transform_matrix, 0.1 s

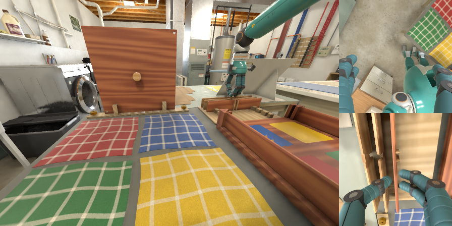R 335 -684 107, 0 0 -100, -81 59 0, 12, tips 0 -15 145, 12 14 147, -12 14 146. L 333 286 526, 0 0 -100, 0 -100 0, 126, tips 0 75 145, 12 -74 147, -12 -74 147. Base. Head -46 25. Camera 172 -66 254, 63 -65 -42, -72 -70 0
right matrix: -0.593 -0.806 0.000 0.335 -0.806 0.593 0.000 -0.684 0.000 0.000 -1.000 0.107; gripper: 0.012; thumb: 0.000 -0.015 0.145; index: 0.012 0.014 0.147; middle: -0.012 0.014 0.146
left matrix: 1.000 -0.002 -0.001 0.333 -0.002 -1.000 0.002 0.286 -0.001 -0.002 -1.000 0.526; gripper: 0.126; thumb: 0.000 0.075 0.145; index: 0.012 -0.074 0.147; middle: -0.012 -0.074 0.147
base: 0.000 0.000 0.000
head: -0.801 0.435

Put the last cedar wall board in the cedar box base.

right matrix: -0.594 -0.805 0.000 0.335 -0.805 0.594 -0.001 -0.684 0.001 0.000 -1.000 0.102; gripper: 0.013; thumb: 0.000 -0.016 0.145; middle: -0.012 0.015 0.147
left matrix: 1.000 -0.002 -0.002 0.333 -0.002 -1.000 0.002 0.286 -0.002 -0.002 -1.000 0.525
head: -0.799 0.435
